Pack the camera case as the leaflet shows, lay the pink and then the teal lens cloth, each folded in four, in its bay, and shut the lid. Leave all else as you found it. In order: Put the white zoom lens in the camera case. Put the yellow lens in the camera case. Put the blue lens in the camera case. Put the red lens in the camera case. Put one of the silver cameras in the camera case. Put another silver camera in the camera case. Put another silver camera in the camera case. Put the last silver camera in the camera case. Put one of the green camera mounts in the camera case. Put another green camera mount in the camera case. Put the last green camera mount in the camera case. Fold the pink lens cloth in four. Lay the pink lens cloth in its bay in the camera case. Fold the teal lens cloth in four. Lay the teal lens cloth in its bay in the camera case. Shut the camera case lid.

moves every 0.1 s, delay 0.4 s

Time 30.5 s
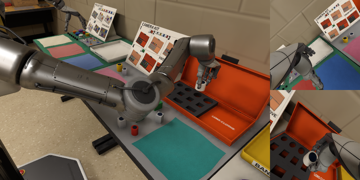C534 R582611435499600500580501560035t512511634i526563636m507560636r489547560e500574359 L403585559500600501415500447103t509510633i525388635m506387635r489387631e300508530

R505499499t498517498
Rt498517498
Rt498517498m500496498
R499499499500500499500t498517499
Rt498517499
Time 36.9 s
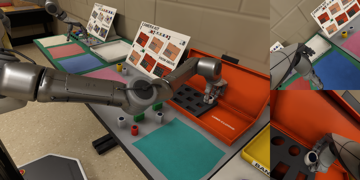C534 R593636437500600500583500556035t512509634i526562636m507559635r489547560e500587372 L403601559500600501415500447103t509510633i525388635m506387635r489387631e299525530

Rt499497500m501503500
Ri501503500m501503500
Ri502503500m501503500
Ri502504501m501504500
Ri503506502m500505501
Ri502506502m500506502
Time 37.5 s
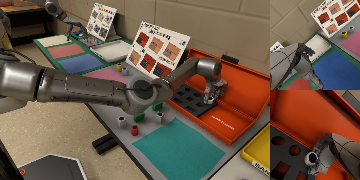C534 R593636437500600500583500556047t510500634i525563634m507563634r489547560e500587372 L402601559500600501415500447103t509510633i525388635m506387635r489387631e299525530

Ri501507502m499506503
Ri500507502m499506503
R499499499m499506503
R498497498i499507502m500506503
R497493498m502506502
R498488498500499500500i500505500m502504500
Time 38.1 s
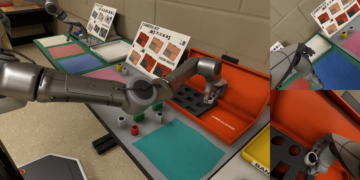C534 R593635437500600500583500556050t510500634i526565635m507567635r489547560e500587372 L402601559500600501415500447103t509510633i525388635m506387635r489387631e300525530

R498486498i501503500m502500499
R499487498t500501500i500501500m499497499
R499492498i500499500m498497499
Rt500502500i499499499
Rt500502500m499499499
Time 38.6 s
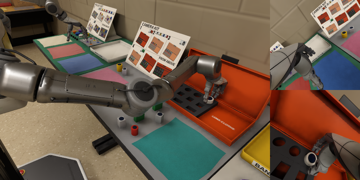C534 R592633437500600500582500557056t510500634i525572636m508573637r489547560e500586370 L403601559500600501415500447103t509510633i525388635m506387635r489387631e299525530

Rt500502500
Rt500502500
hold
hold
R498499498
hold
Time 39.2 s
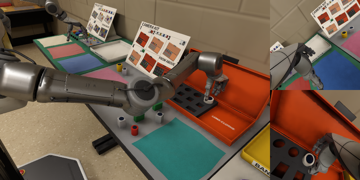C534 R592629436500600500582500557052t511503634i525572635m506570635r489547560e501585369 L403601559500600501415500447103t509510633i525388635m506387635r489387631e299525530

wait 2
R495496498t502511500i501515500m500518500r500496511
R491491496t501508500i501518500m500521500
R485486494t501504500i500515500m500517500
R479482494
R468484498i500502500
R460486503501498500500
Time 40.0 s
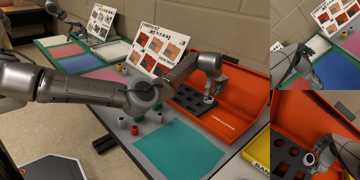C534 R591628436500600500582500557055t512509634i525581636m506580635r489544566e501587366 L403601560500600501415500447103t509510633i525388635m506387635r489387631e299525530

R454490509501497501500
R452493512500496501500
R451497514500496501500
R451498514500496501500e495511495
R451498515500495502500
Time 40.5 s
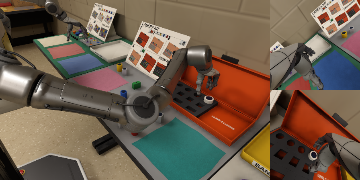C534 R578621436501600501582499558065t512510634i525591636m506591635r489543571e500592356 L402601559500600501415500447103t509510633i525388635m506387635r489387631e299525530

R452497516499495502500
R452497518499496501500
R453497520500496501500
R455498523500495501500
R458499526500495501500
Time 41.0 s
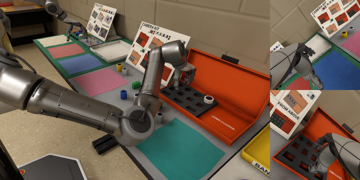C534 R553619443501600501578498563065t512510634i526591636m506591635r489543571e497599350 L403601559500600500415500447103t509510633i525388635m506387635r489387631e300525530

R461500531500496501500
R465500535500496501500
R467499539500496501500
R469499540500496500500
R470498540500496500500
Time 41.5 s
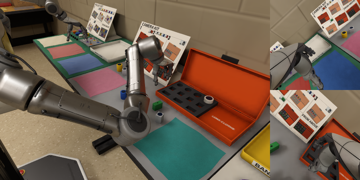C534 R529619454501600501573499569065t512510634i526591636m506591635r489543571e494604356 L402601559500600501415500447103t509510633i525388635m506387635r489387631e300525530

R471499539500496500500e493495535
R471500539501496500500e492495534
R471501539501496500500
R471501539501496500500
R472500539501496500500
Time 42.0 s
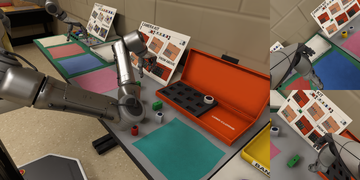C534 R512619475500600500568500574065t512510634i526591636m506591635r489543571e491605375 L403601559500600501415500447103t509510633i525388635m506387635r489387631e300525530

R471499540501497500500e487490535
R470500540501497499500e492481533
R469500540501496499500e490480533
R469501539501496500500e483486534
R470503536501497500500e479491533
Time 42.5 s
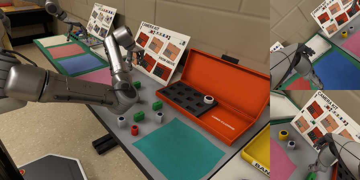C534 R497619496500600500562500578065t512510634i526591636m506591635r489543571e485602393 L403601560500600501415500447103t509510633i525388635m506387635r489387631e300525530

R473505533501497500500
R479509528
R485511521
R490510513
R494508507
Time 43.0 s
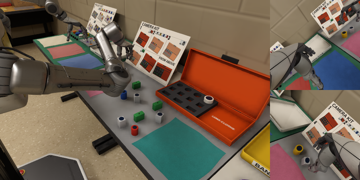C534 R481621518500600500557500582065t512510634i526591636m506591635r489543571e478594411 L402601560500600501415500447103t509510633i525388635m506387635r489387631e300525530

R497504503
hold
hold
R500499498
hold
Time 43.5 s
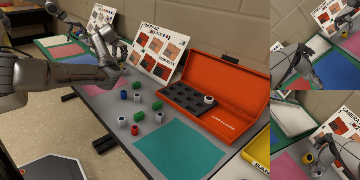C534 R474626528500600500556500583065t512510634i526591636m506591635r489543571e470593419 L402601560500600501415500447103t509510633i525388635m506387635r489387631e300525530

hold
hold
R501499498
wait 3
R500503499
R501508498
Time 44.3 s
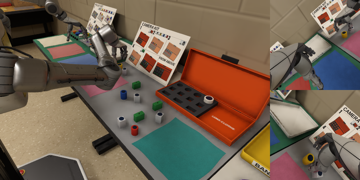C534 R474626529500600501556499583065t512510634i526591636m506591635r489543571e469594420 L402601560500600501415500447103t509510633i525388635m506387635r489387631e300525530

R501515497500499500500
R501518496
R501516497
R500511498
R499505498
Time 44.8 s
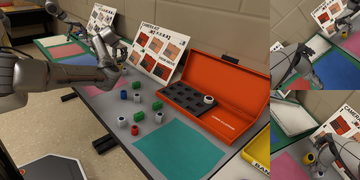C534 R474629528500600501556499583065t512510634i526591636m506591635r489543571e469594419 L402601560500600501415500447103t509510633i525388635m506387635r489387631e300525530

hold
hold
hold
Rt501504500i500497500m500497500
Rt501506500i500495500m500495500
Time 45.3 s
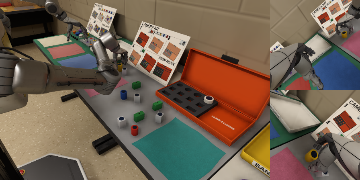C534 R474636528500600500555500584065t512510634i526591636m506591635r489543571e468598418 L403601560500600501415500447103t509510633i525388635m506387635r489387631e300525530

Rm500495500
Rt501504500i500495500m500495500
Rt501504500i500495500m500495500
Ri500495500m500495500
Rt501504500i500495500m500495500
Ri500494500m500495500
Rt501504500i500494500m500495500
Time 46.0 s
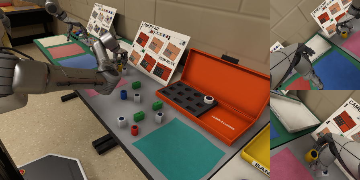C534 R474636528500600500555500584053t513516634i526586636m506585635r489543571e468598418 L403601559500600501415500447103t509510633i525388635m506387635r489387631e300525530

Ri500494500m500495500
Rt501504500i500494500m500495500
Ri500494500m500495500
Rt500499500i500499500m500495500
Rm501495500
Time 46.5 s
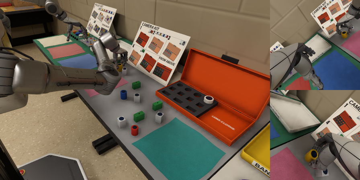C534 R474635528500600500555500584039t514522634i526577636m506577635r489543571e468598418 L403601559500600501415500447103t509510633i525388635m506387635r489387631e300525530

R500499499m501495500
Rt500504500i500496499m500499499
Rt501509499i499494499m499498499r500501499
Rt501510499r500500497
Rt501511498m500497498r500500497
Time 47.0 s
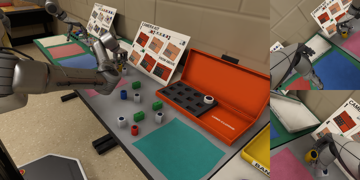C534 R474635528500600500555500583033t514522634i526573636m507570636r489543571e468598418 L403601559500600501415500447103t509510633i525388635m506387635r489387631e300525530

R500496498t501511498i499494498r500500497
R500492498t501510498r500500497
R500484499t501510498r500500497
R500475499t501510498r500501497
R502468494500501500500e508484502
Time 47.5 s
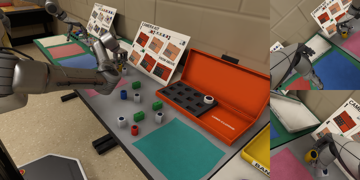C534 R474635528500600500555500584031t514524634i526572636m507569635r489543568e468598418 L402601559500600501415500447103t509510633i525388635m506387635r489387631e300525530

R507465486t501511498i499492498m500496499r500501497e514485496
R515470476500502500500t501513498m500495499r500501497e518492487
R524481466499503500500t501514497i499491498e521501477
R528491459499504500500t501514497r500501499e522506470
R529497458499504501500t501514497r500501499e521509467
